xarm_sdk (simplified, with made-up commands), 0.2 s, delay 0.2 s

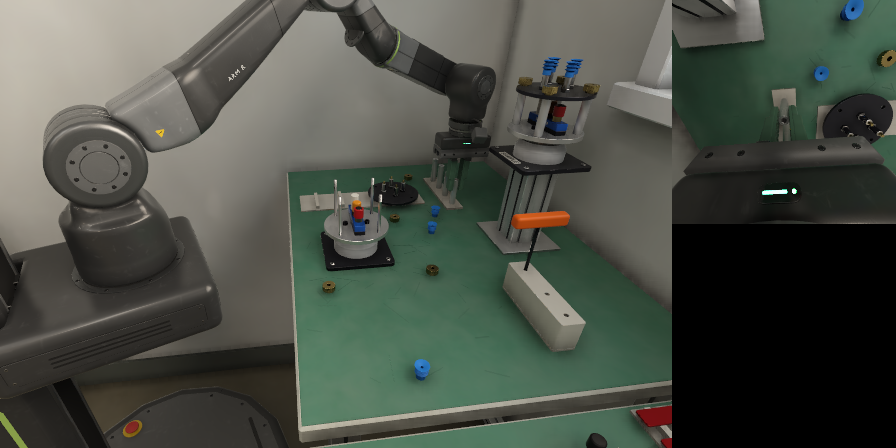R 750 -7 876, -1 0 -100, -94 35 1, 13. Base. Camera 119 -612 1259, 40 76 -51, 88 -47 -1
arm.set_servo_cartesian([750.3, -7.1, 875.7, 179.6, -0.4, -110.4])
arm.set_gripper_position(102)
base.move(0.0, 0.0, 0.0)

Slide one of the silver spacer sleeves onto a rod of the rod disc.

arm.set_servo_cartesian([749.4, -7.5, 879.2, 179.7, -0.3, -110.4])
arm.set_gripper_position(3)
